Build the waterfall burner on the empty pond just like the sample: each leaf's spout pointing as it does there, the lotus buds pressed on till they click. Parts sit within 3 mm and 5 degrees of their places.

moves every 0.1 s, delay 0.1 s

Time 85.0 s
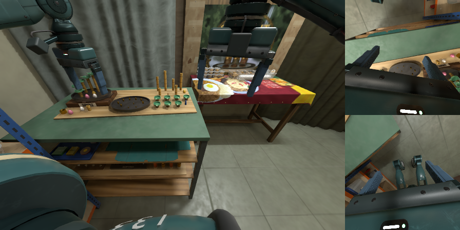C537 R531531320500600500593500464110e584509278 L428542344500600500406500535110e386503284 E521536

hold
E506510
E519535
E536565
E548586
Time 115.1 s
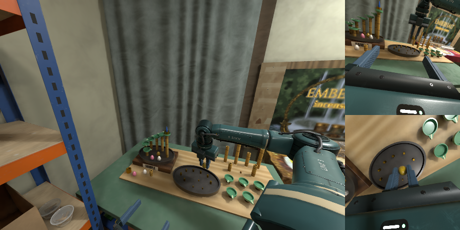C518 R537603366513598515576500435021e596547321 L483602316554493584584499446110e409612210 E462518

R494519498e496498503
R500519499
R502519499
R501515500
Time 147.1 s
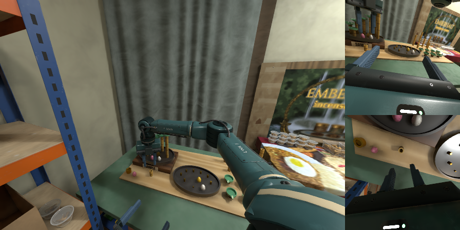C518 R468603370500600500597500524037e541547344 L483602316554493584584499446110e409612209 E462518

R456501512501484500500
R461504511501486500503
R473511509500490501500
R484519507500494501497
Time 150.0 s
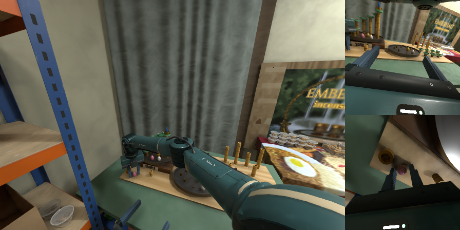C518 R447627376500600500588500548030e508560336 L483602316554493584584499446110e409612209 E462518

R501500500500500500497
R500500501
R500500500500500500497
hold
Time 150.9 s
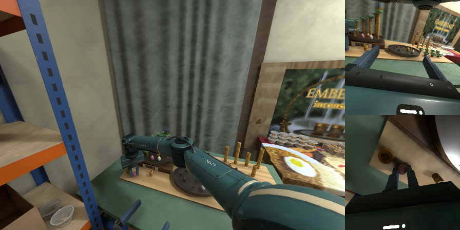C518 R447627376500600500588500548021e508560336 L483602316554493584584499446110e409612209 E462518

R499489501500500500497
R499479501
R499474501
R501473501
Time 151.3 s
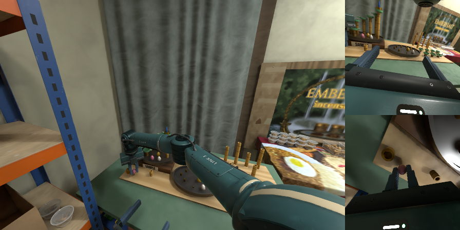C518 R446621377500600500588500548021e509557336 L483602316554493584584499446110e409612209 E462518

R504471500500501500500
R510471499500504500500
R523477495500509500500
R537485491499513500500
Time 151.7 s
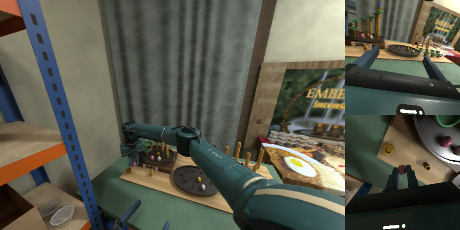C518 R450609376500600501590500544021e513551339 L483602316554493584584499446110e409612209 E462518

R546491488499516500500e557492513
R549495485500518500500e558493508
R549498483500518500500
R548499483499518500500
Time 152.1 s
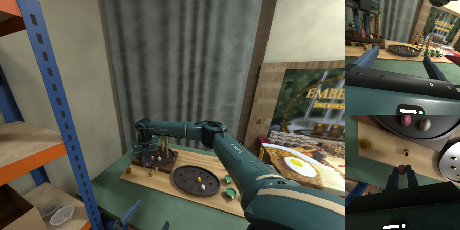C518 R469606371500600501598500521021e536548344 L483603316554493584584499446110e409612209 E462518

R548499485499519500500
R548499487499519500500
R548499487499518500500
R548499487499518500500
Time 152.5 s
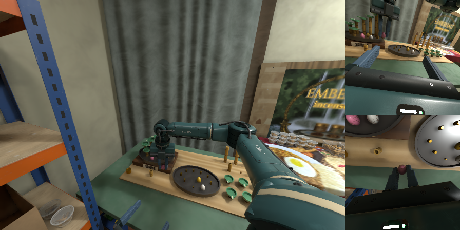C518 R490605364499600501600501493021e559547342 L483603316554493584584499446110e409612209 E462518

R549498486499518499500
R549498486499519499500
R547500488499518500500
R544504490500516500500
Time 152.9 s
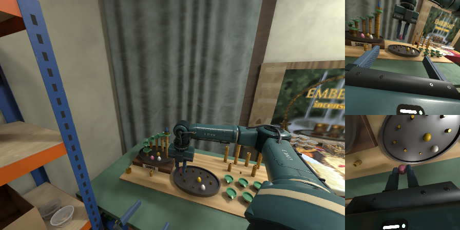C518 R511604358500600501594501466021e580548334 L483603316554493584584499446110e409612209 E462518

R532511492500512500500
R519518495499508499500
R509521498
R504521500
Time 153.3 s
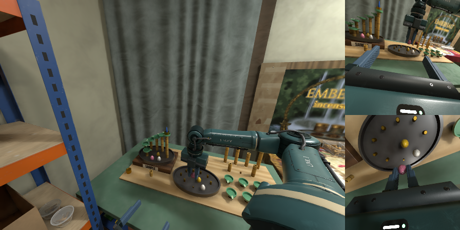C518 R523610356500600500587500451021e592549325 L483603316554493584584499446110e409612209 E462518

R502518500
R501514500
R500510500
R500508500
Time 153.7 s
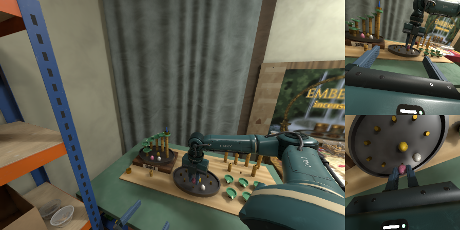C518 R524617356500600500587500451021e592550325 L483603316554493584584499446110e409612209 E462518

R500507500
R500507500
R499506500
R499506500
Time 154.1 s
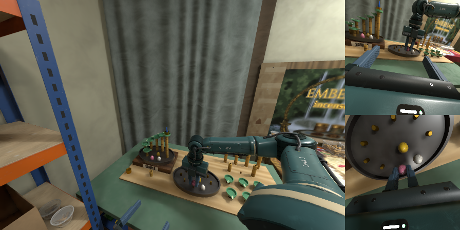C518 R524620355500600500587500451021e591550325 L483603316554493584584499446110e409612209 E462518

hold
hold
hold
R500499499
hold
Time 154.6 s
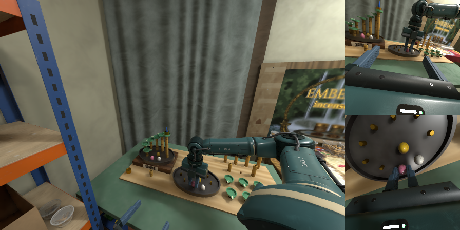C518 R524621355500600500587500451021e591551326 L483603316554493584584499446110e409612209 E462518

R500500499
R500502499
R501503499
R500503500
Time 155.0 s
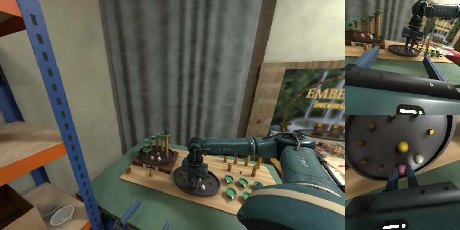C518 R524622355500600500587500451021e591551326 L483603316554493584584499446110e409612209 E462518

R500502501
R500502501
hold
R500501500
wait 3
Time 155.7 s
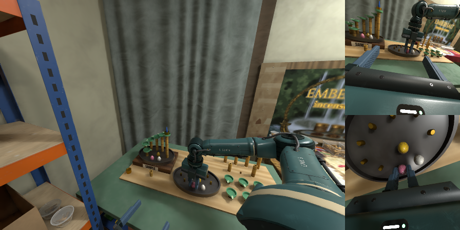C518 R524623355500600500587500451021e591551326 L483603316554493584584499446110e409612209 E462518

R500501499
hold
hold
R500499500
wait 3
R500501500500500500490
R500501500500500500490
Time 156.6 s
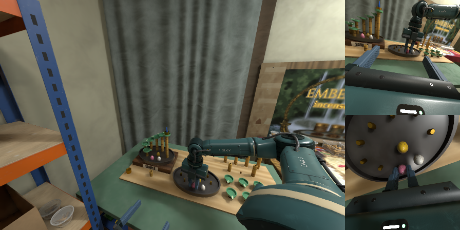C518 R524623355500600500587500451021e591551326 L483603316554493584584499446110e409612209 E462518

R500501500500500500490
R500501500
R500502500
R500502500
R500502500
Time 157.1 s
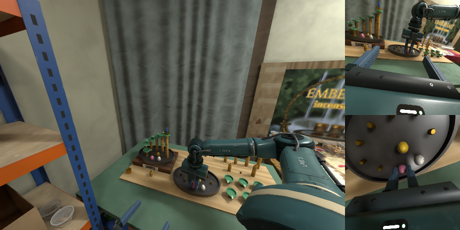C518 R524623355500600500587500451020e591551326 L483603316554493584584499446110e409612209 E462518

R500502500
R499502500
R499502500
R499503500
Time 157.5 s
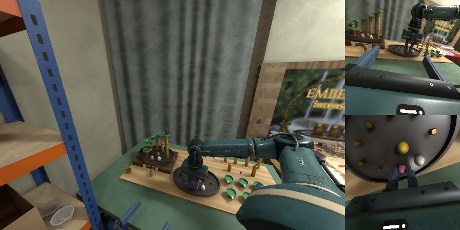C518 R524624355500600500587500451020e591551326 L483603316554493584584499446110e409612209 E462518

R499503500
R499504500
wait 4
R499503500
R499502499
R499501499
hold
